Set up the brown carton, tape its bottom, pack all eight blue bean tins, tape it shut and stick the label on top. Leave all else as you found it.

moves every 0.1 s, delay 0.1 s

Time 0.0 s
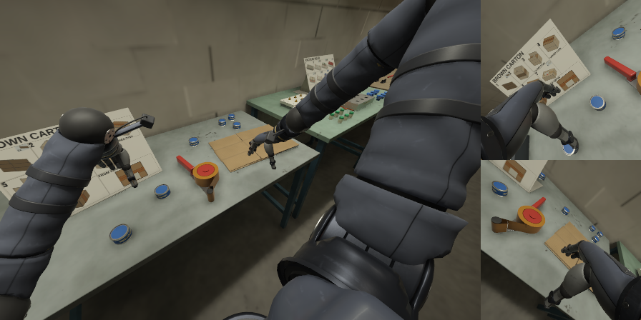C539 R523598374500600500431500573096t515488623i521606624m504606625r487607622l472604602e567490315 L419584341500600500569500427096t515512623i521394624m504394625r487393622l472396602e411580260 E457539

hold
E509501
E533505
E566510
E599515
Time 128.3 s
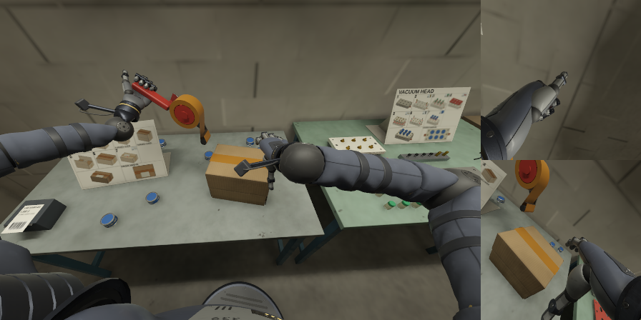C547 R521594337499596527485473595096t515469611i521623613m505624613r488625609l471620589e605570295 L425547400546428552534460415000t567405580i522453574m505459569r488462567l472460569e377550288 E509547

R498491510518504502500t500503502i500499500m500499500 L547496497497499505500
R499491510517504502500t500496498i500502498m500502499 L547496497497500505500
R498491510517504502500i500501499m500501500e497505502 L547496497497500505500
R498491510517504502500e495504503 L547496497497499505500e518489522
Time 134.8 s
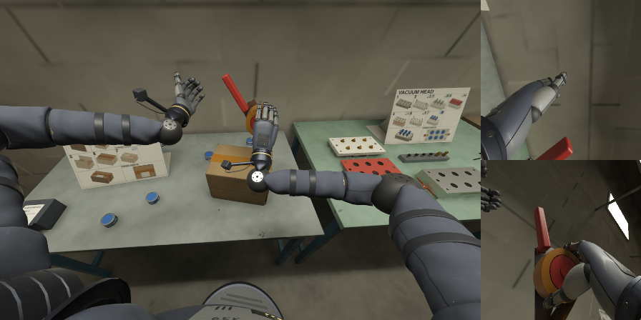C547 R520583376509525596509403524096t515486622i522607623m504604625r488601622l472600605e590580301 L469553392565456562551465421000t565404579i523419605m505416611r487422606l468431591e391540305 E509547

hold
hold
hold
L499499500499500499500
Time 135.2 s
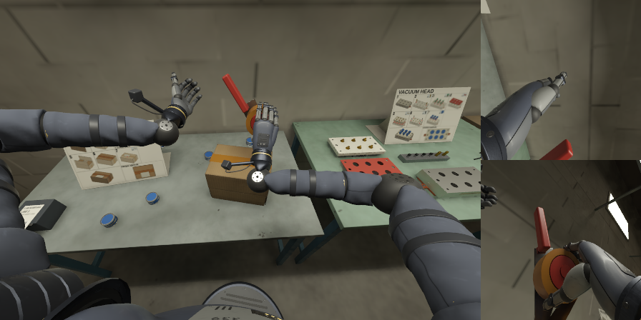C547 R520583376509525596509403524096t515485622i522606623m504603626r488600622l472600605e589580300 L468553392565456562551465421000t565404579i523419605m505416611r487422606l468431591e389541303 E509547

L499500500498499496500
L497501501497499493500
L496503502495499489500
L493504503492498484500e500510501
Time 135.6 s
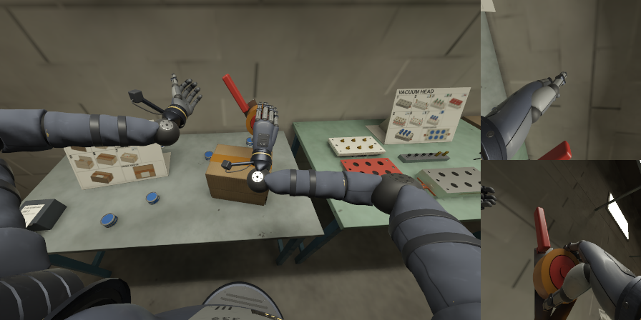C547 R520583376510525596509403524096t515485622i522606623m504603626r488600622l472600605e589580300 L467553392562454564549460423000t565404579i523419605m505416611r487422606l468431591e390541304 E509547

L491506504490497480500e498514500
L489508504489496477500e498515500
Rt496526503m501480500r502490501 L488511504488495474500e498515500
L487514503486494470500e497516499
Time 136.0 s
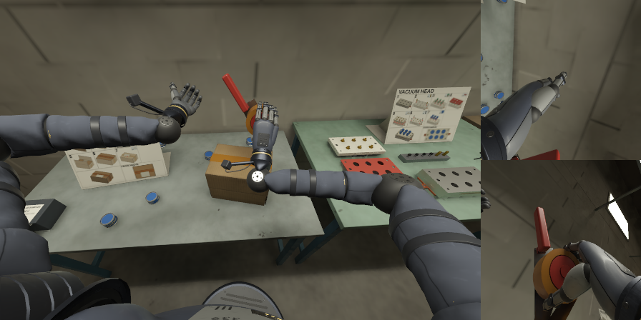C547 R520583376510525596509403524096t515485622i522606624m504603626r488600622l472600605e589580301 L463555395545448573538437432000t565404579i523419605m505416611r487422606l468431591e389546304 E509547

L485517502485493467500e496518498
L483520500484492465500e496517497
L482523498483491463500e496518495
L483526495482489462500e495520494
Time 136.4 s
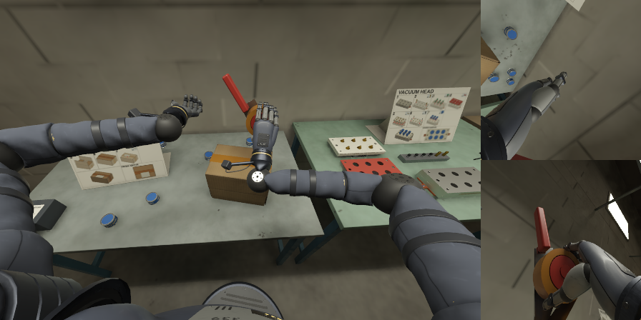C547 R520583376510525596509403524096t516485622i522606623m504603626r488600622l472600605e589580300 L455563396512452587506413452000t565404579i523419605m505416611r487422606l468431591e388553303 E509547

L484527492481488460500e496522493
L485528489480487459500e495522491
L486529485480485460500e494519490
L489527482480484460500e495517490
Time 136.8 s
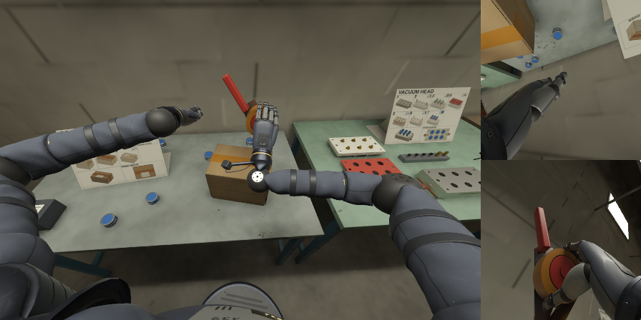C547 R520583376510525596509403524096t516485622i522606623m504603626r488600622l472600605e589580300 L447577394475484595459413474000t565404579i523419605m505416611r487422606l468431591e385562300 E509547

L491524479480484460500e494518487
L493521476480483462500e493516486
L496518474479483463500e493513486
L499513473479483465500e493514485
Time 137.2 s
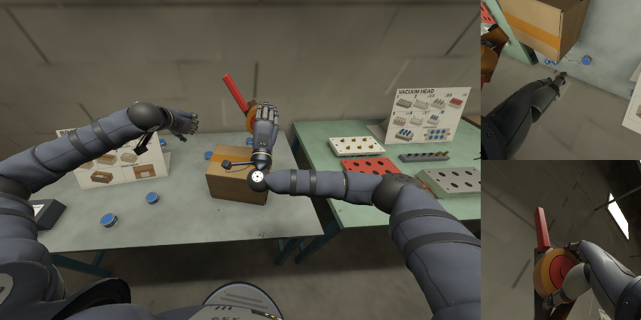C547 R520583376509525596509403524096t516485622i522606623m504603626r488600622l472600605e589580300 L442589384457533584420443482000t565404579i523419605m505416611r487422606l468431591e382569294 E509547

Rt496527503i497475505r503491501 L500508473480484467500e494512485
L501503473481484469500e494511485
L501499473481485471500e493508485
L502496474482487474500e494506486
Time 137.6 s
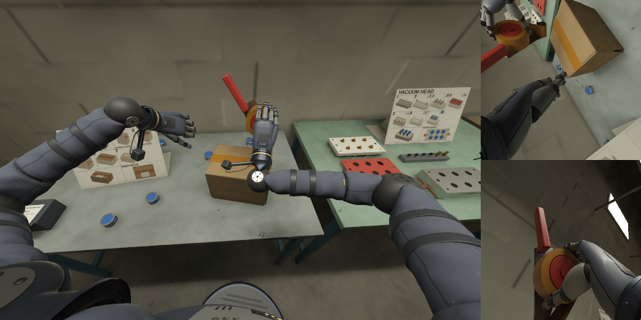C547 R520583376509525596509403524096t516485622i522607623m504603626r488600622l472600605e589580300 L442595372468575558406481471000t565404579i523419605m505416611r487422606l468431591e380575288 E509547

L502493476483488477500e495506487
L502491477484489479500e495503488
L502490479485491481500e495504488
L502489482487492484500e497503491
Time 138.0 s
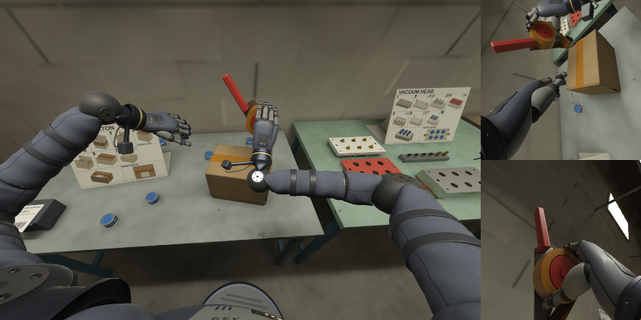C547 R520583376509525596509403524096t516485622i522607623m504603626r488600622l472600605e589580301 L444593360491594531410506456000t565404579i523419605m505416611r487422606l468431591e377577281 E509547

L502489485489493487500e497503492
L501490487491495490500e497500494
L501492489493496492500e498500495
L501494492495497494500
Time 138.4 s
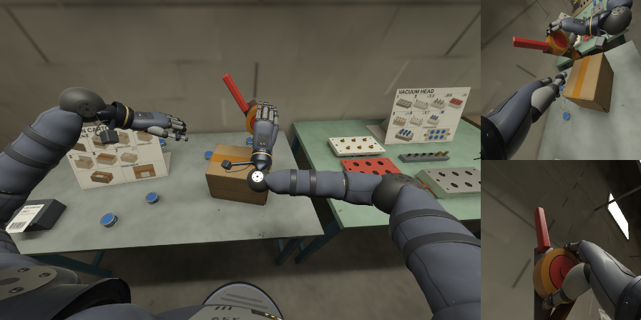C547 R520583376509525596509403524096t516485622i522607623m504603626r488600622l472600605e589580301 L445589353508598515418515445000t565404579i523419605m505416611r487422606l468431591e375577278 E509547

Ri497473505m502481501 L501497495497499496500
L500498498
L500499500499500500500
hold
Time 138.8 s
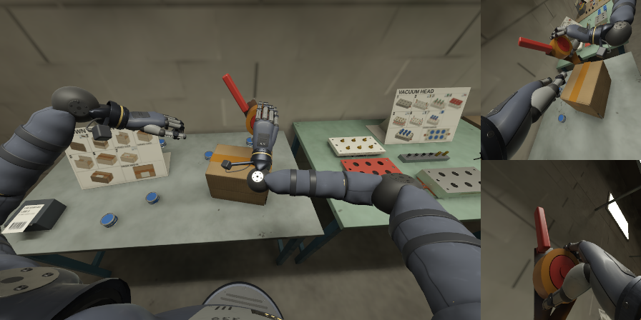C547 R520583376510525596509403524096t516485622i522607623m505603626r488600622l472600605e589580301 L446587351514598510420518443000t565404579i523419605m505416611r487422606l468431591e375577276 E509547

L500500499
hold
B505500508
B515500524
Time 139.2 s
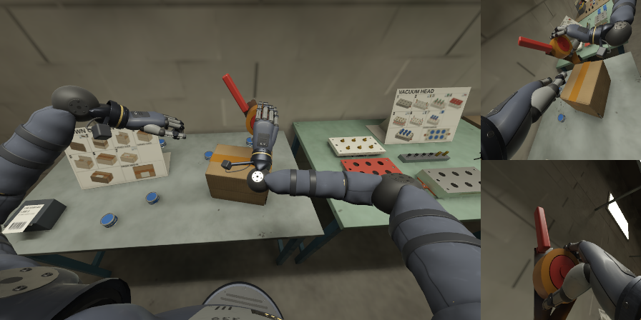C547 R520583376510525596509403524096t516485622i522607623m505603626r488600622l472600605e589580300 L446587350514599510420517442000t565404579i523419605m505416611r487422606l468431591e375577277 E509547

R499500501 B527501542
R497501504 L497502504 B535502555
B539502560
B538502558
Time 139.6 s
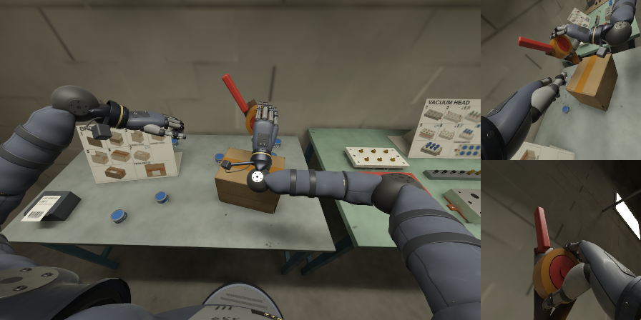C547 R519583376509525596509403524096t516485622i522607623m505603626r488600622l472600605e588580301 L445587351514599510420517442000t565404579i523419605m505416611r487422606l468431591e374577277 E509547

B533502551
B523501537
L501498496 B511500516
R503497496 L503498497
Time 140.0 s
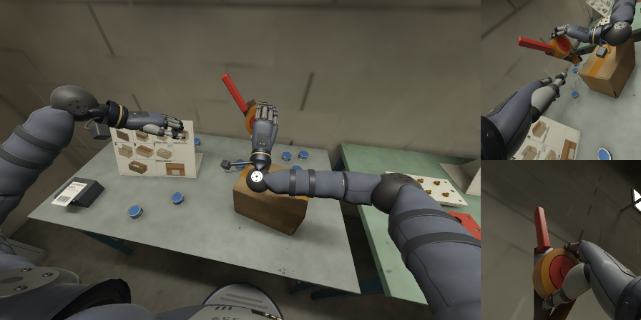C547 R519583376510525596509404525096t516485622i522607623m505603626r488600622l472600605e589580300 L445588350514599510420517442000t565404579i523419605m505416611r487422606l468431591e375577275 E509547

hold
R502498497
hold
Rt497527503i497472505m501481500r502491501
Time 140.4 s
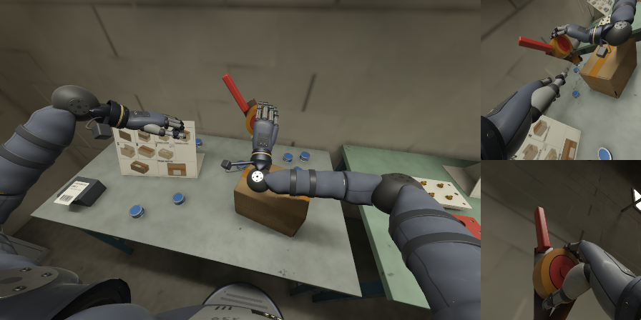C547 R520583376510525596509403524096t516485622i522607623m505603626r488600622l472600605e589580301 L446587351514599510420517442000t565404579i523419605m505416611r487422606l468431591e375578278 E509547

hold
hold
hold
hold
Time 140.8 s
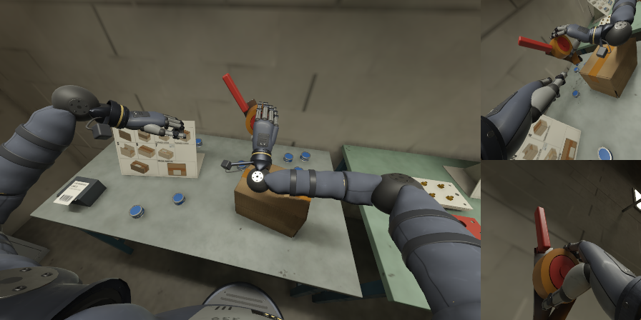C547 R520583376510525596509403524096t517485622i522607623m505603626r488600622l472600605e589580300 L446587351514599510420517442000t565404579i523419605m505416611r487422606l468431591e375578277 E509547

R495501495497498499500 L490500501500498500500
R489503490493496499500 L479500503500495500500
R484503484490493499500 L467499504500491500500
R480504480487491498500 L460499504500489500500
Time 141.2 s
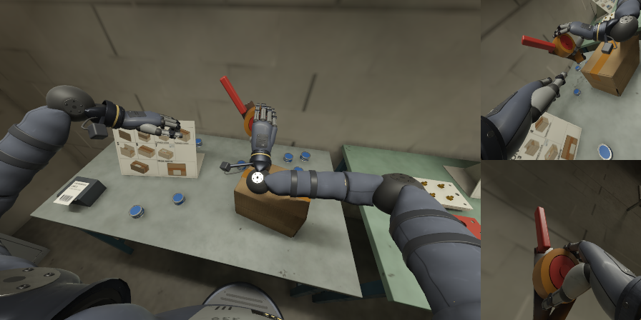C547 R517584374507530595508405530096t517485622i522607623m505603626r488600622l472600605e589580300 L441587351514599510422517440000t565404579i523419605m505416611r487422606l468431591e373575274 E509547

R478505479485491498500e502493502 L464499504501491500500
R478506479485491498500e500492503 L474500503500494500500
R478506480485490498500e499492503 L486501502500496500500
R478506480485490498500
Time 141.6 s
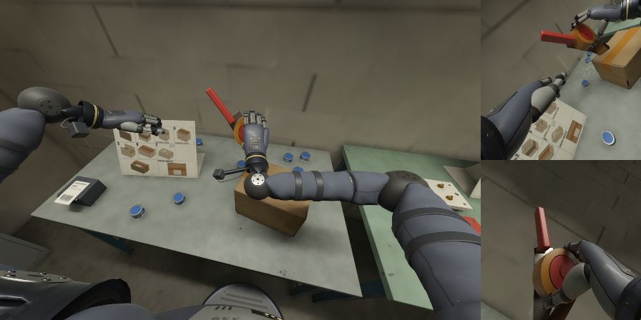C547 R508588366496549587500413549096t517485622i522607623m505603626r488600622l472600605e590578301 L427587354513598512431518430000t565404579i523419605m505416611r487422606l468431591e370571266 E509547

R478505479486490498500
R478505479486490498500
R477505480485490498500e493492505 L500499499
R477506480485491498500e491491506
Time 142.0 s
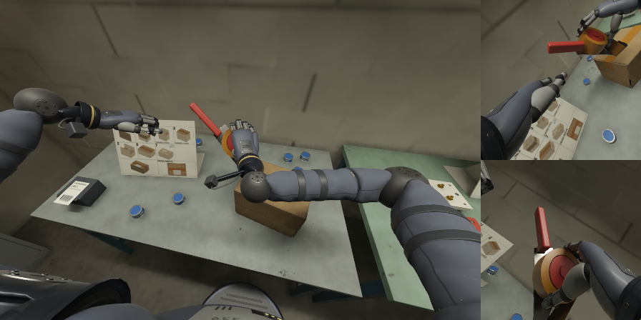C547 R498591356486568572489426567096t517485622i521607623m505603626r488600622l472600605e589576302 L426587354512598513432518429000t565404579i523419605m505416611r487422606l468431591e370572265 E509547

R477509480485491497500t495527503i498471505m501482500r502492501e490493506
R477513480485490497500e489495505
R477518480486490496500
R478523481487491495500
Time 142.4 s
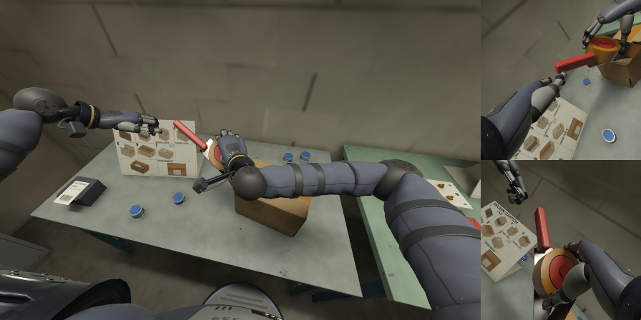C547 R488597347480583552475444579096t517485622i522606624m505603626r488600622l472600605e585573305 L426587354512598513432518429000t565404579i523419605m505416611r487422606l468431591e370572265 E509547

R478530481487491494500
R478534482488491494500e483505503
R479537483489491494500e483506502
R480539484490491493500e482509501
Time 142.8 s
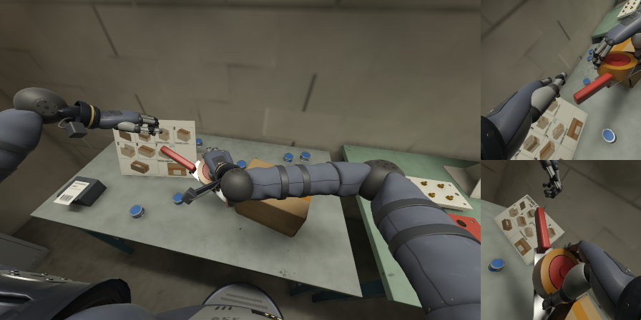C547 R478610339482593533460463584096t517485622i522606624m505603626r488600622l472600605e578575306 L426587354512598513432518429000t565404579i523419605m505416611r487422606l468431591e370572266 E509547

R481542484490492493500e480512500
R482543484491493494500e479513499
R482543485491493494500e479513498
R482543485491492493500e478521494
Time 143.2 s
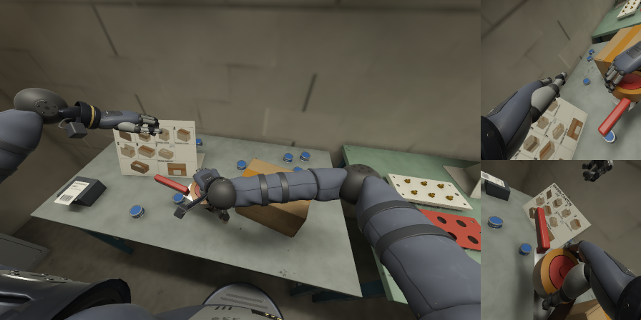C547 R469629331489598517447480582096t517485622i522606624m505603626r488600622l472600605e569580306 L426587354512598513432518429000t565404579i523419605m505416611r487422606l468431591e370572265 E509547

R482543485492492493500e478534487
R482542485492493494500e478542481
R486534488493495495500e481535481
R490523491495496497500e486524485
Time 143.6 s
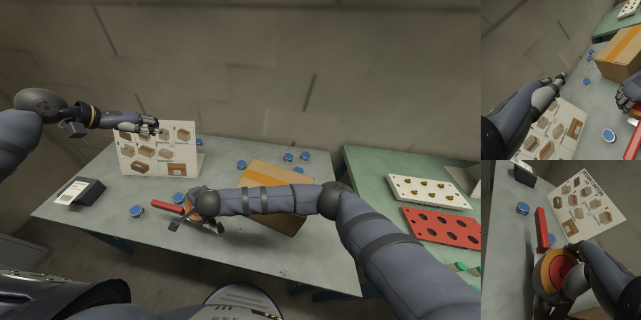C547 R462648325499600503437497577096t517485622i522606624m505603626r488600622l472600605e559593301 L426587354512598513432518429000t565404579i523419605m505416611r487422606l468431591e370572265 E509547

R495511495e493513491
hold
R500498499500500500500
hold
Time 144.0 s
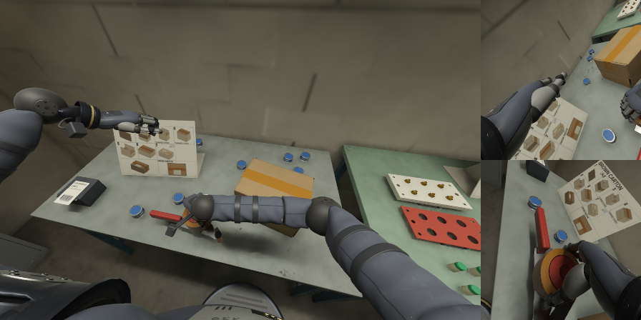C547 R459655322502600498434503575096t517485622i522606624m505603626r488600622l472600605e555600297 L426587354512598513432518429000t565404579i523419605m505416611r487422606l468431591e370572266 E509547

R500498500
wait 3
R501498500
hold
R500498500
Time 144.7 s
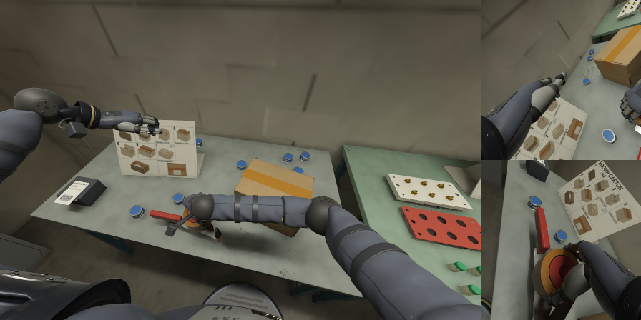C547 R459655322502600498434503575096t517485622i522606624m505603626r488600622l472600605e555600297 L426587354512598513432518429000t565404579i523419605m505416611r487422606l468431591e370572265 E509547

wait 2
R500503499
R500509499e499510493
R501516499500499499500e498517488
R501519500e497516488
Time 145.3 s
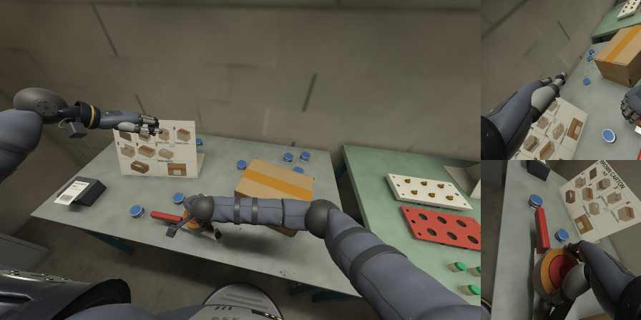C547 R459658322502600498434503575096t517485622i522606624m505603626r488600622l472600605e555601296 L426587354512598513432518429000t565404579i523419605m505416611r487422606l468431591e370572265 E509547

R500519499e497514488
R500516499e497515487
R500513499e497512489
R500510500
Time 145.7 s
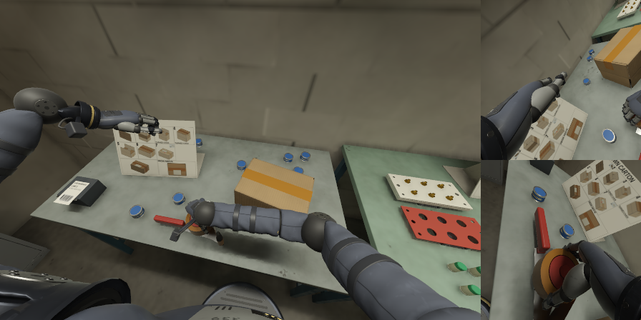C547 R459666322503600498433504574096t517485622i522606624m505603626r488600622l472600605e554608290 L426587354512598513432518429000t565404579i523419605m505416611r487422606l468431591e370572265 E509547

R500505500
hold
hold
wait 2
R501502499
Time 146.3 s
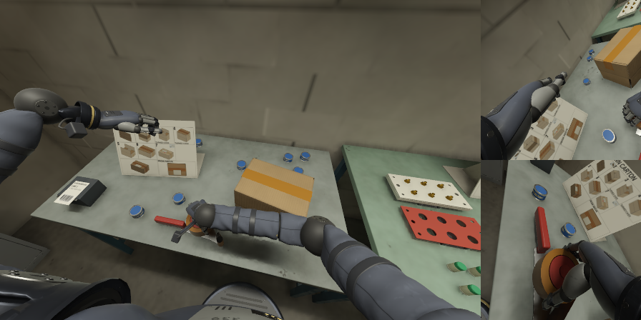C547 R459669322503600498433503574096t517485622i522606624m505603626r488600622l472600605e553610288 L426587354512598513432518429000t565404579i523419605m505416611r487422606l468431591e370572266 E509547

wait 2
Rt497521504i498479505m501486501r501494501
Rt498507502i499493502m500495501r500498500
Rt500499500i500500499m500501500r500501500l500501499
Rt500499500i500501499m500502499r500502500l500502498
Rt500499500i500503498m500503498r501503500l500504498
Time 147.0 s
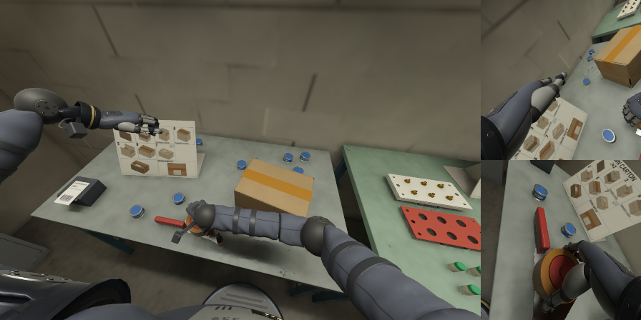C547 R459669322503600498433503574096t517482621i522607623m505605626r488601622l472600604e553610288 L426587354512598513432518429000t565404579i523419605m505416611r487422606l468431591e370572266 E509547

Rt500499500i500504498m500504498r501503500l500505497
Rt499492495i499513492m500509494r500515493l500513491
Rt503484488i499519486m500514490r500518490l499516487
Rt503484487i499513491m500512492l499512491
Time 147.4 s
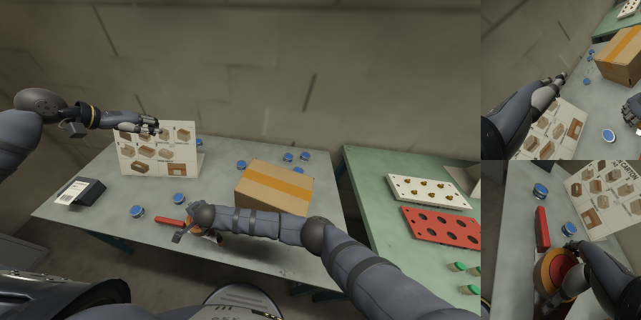C547 R459669322503600498433504574096t517476618i522617617m504612622r488611619l472610598e553610288 L426587354512598513432518429000t565404579i523419605m505416611r487422606l468431591e370572266 E509547

Rt501494494i500503497m500510494r499509494l499507494
R500497500t498501500r499505496
R500486500t496503503
R500474500t496502501i500499501
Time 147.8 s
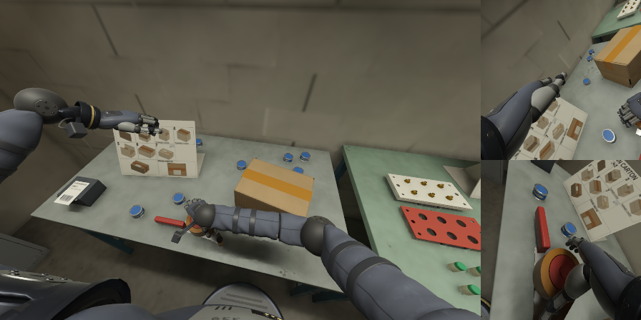C547 R459668322503600498433504574096t518467610i521624611m504624614r487624610l471620590e553610288 L426587354512598513432518429000t565404579i523419605m505416611r487422606l468431591e370572266 E509547

R500469500t498502501
R500468500
R501468500t500501501e501487511
R501469500
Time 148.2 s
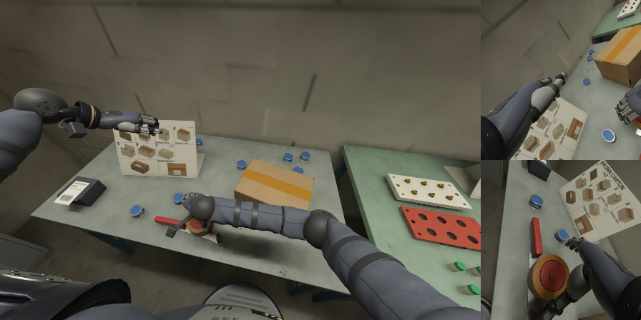C547 R459655322503600498433503574096t515469612i521624612m504624614r487624609l471620590e554607291 L426587354512598513432518429000t565404579i523419605m505416611r487422606l468431591e370572266 E509547

R500475500
R500482500
R500490500
hold
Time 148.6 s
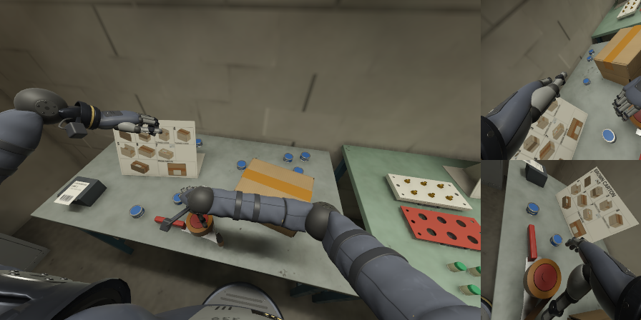C547 R459645322503600498433504574096t515469612i521624612m504624614r487625609l471620590e555603295 L426587354512598513432518429000t565404579i523419605m505416611r487422606l468431591e370572266 E509547

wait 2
Lt502502502i500500502
Lt511522515i499495511m500497503r500499502
Lt505553534i498485519m500492508r500492508l501495506
Lt477580542i498477515m499486511r500482513l502483513
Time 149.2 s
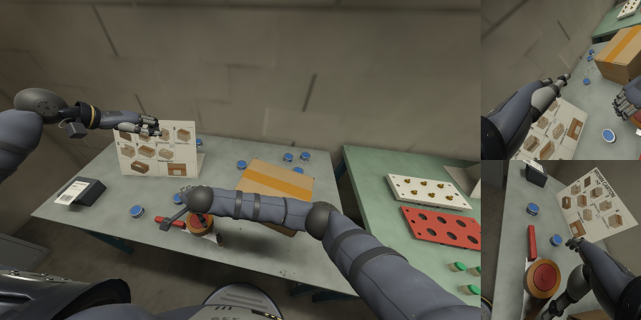C547 R459645322503600498433504574096t515469612i521624612m504624614r487625609l471620590e555602295 L426587354512598513432518429000t572415588i523415613m505414613r487421607l468431592e370572266 E509547

Lt443586529i498486508m499482510r500479512l503470511
Lt450559512r501484507l502470502
Lt467531498i500498500m500493502l502485499
Lt487511497r500495501
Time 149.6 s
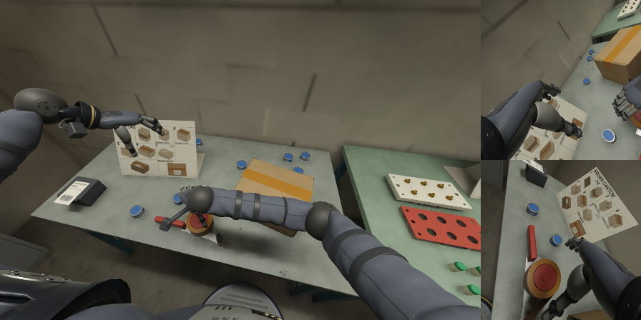C547 R459645322503600498433504574096t515469612i521624612m504624614r487625609l471620590e555602295 L426587354512598513432518429095t524506625i521397625m504395625r487397621l471397603e370572266 E509547

Ll501499500
hold
Rt500500501i500499501
Rt500504504i500495505m500497503r500499501
Rt501510507i500487510m500491507r500494505l500498502
